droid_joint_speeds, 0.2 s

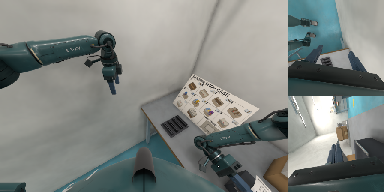R joints 72 46 -138 97 -70 112 -63, 131 -385 152, -90 -44 0, 0 1 -100, 0. L joints 103 31 -96 84 -80 92 -36, 516 147 352, 0 1 -100, 100 3 0, 82. Torso joints 473. Base. Head 0 42. Camera 113 0 647, 74 0 -67, 0 -100 0

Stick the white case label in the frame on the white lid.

[0.00, 0.00, 0.00, -0.01, -0.01, 0.00, -0.02, 1.00, 0.00, -0.01, 0.00, -0.01, 0.00, 0.00, 0.00, 0.26, 0.000, 0.000, -0.004, -0.03, 0.00, 0.00]
